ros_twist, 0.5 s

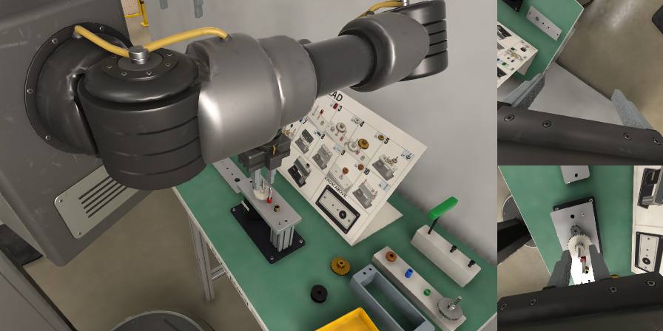R 401 -186 974, 1 0 -100, 91 -41 0, 30. L 583 188 1256, 0 0 -100, 0 100 0, 110. Base. Camera -92 -473 1554, 61 41 -68, 55 -83 0

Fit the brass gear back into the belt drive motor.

right_twist: {linear: {x: -0.004, y: -0.064, z: 0.069}, angular: {x: -0.01, y: 0.01, z: 0.02}}
right_gripper: {position: 0.030}
left_twist: {linear: {x: 0.000, y: 0.000, z: 0.000}, angular: {x: 0.00, y: 0.00, z: 0.00}}
left_gripper: {position: 0.110}
cmd_vel: {linear: {x: 0.000, y: 0.000}, angular: {z: 0.000}}
